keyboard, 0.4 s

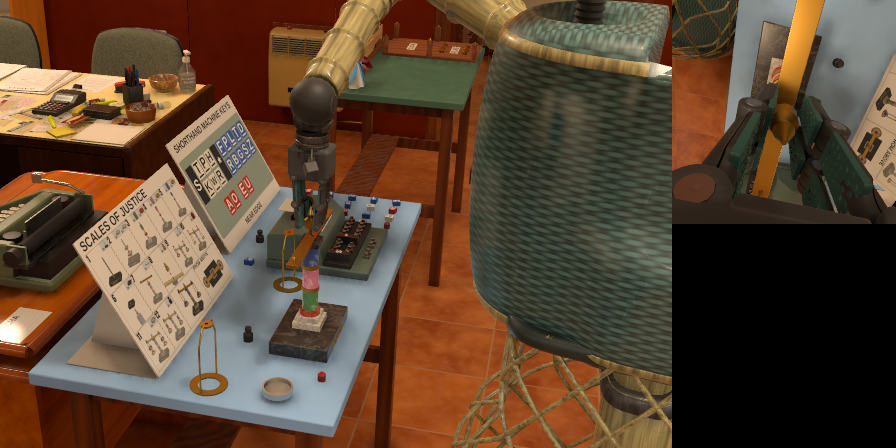R -30 725 1580, -1 100 0, -96 -1 29, 23. Base. Camera 997, 1 42 91, 100 -3 0

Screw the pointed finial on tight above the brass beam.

> f8 w2 x11
